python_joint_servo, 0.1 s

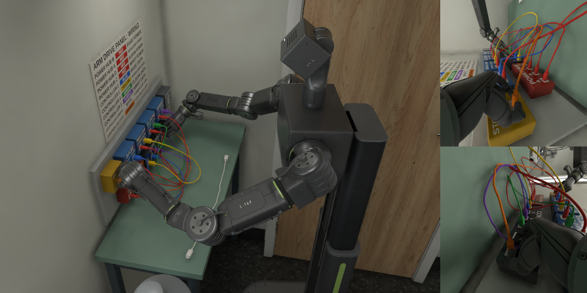R joints 29 43 0 42 93 -67 -145, 572 -504 929, 70 -11 -70, 15 99 -1, 7, tips 14 26 90, 15 54 92, 6 37 60, -8 34 55, -18 33 50. L joints 59 14 -60 68 76 -45 -87, 656 -45 1048, 69 -18 -70, 27 96 2, 7, tips 18 -25 91, 15 -52 92, 6 -38 53, -9 -36 47, -19 -35 43. Torso joints 855. Base. Camera 282 982 1975, 3 -80 -60, -100 -3 0
right.servo_j([0.505, 0.749, 0.003, 0.736, 1.627, -1.178, -2.530])
right.gripper.move(0.007)
right.move_thumb(0.014, 0.026, 0.090)
right.move_index(0.015, 0.054, 0.092)
right.move_middle(0.006, 0.037, 0.060)
right.move_ring(-0.008, 0.034, 0.055)
right.move_little(-0.018, 0.033, 0.050)
left.servo_j([1.027, 0.251, -1.042, 1.186, 1.322, -0.780, -1.524])
left.gripper.move(0.007)
left.move_thumb(0.018, -0.025, 0.091)
left.move_index(0.015, -0.052, 0.092)
left.move_middle(0.006, -0.038, 0.053)
left.move_ring(-0.009, -0.036, 0.047)
left.move_little(-0.019, -0.035, 0.043)
torso.move(0.855)
base.move(0.000, 0.000, 0.000)

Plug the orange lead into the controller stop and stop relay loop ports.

right.servo_j([0.439, 0.761, 0.023, 0.841, 1.626, -1.139, -2.445])
right.move_thumb(0.015, 0.026, 0.090)
right.move_index(0.015, 0.053, 0.092)
right.move_middle(0.006, 0.037, 0.061)
right.move_little(-0.018, 0.033, 0.051)
left.servo_j([1.029, 0.276, -1.042, 1.246, 1.305, -0.797, -1.469])
left.gripper.move(0.008)
left.move_index(0.014, -0.052, 0.092)
left.move_middle(0.006, -0.038, 0.052)
left.move_little(-0.018, -0.036, 0.042)
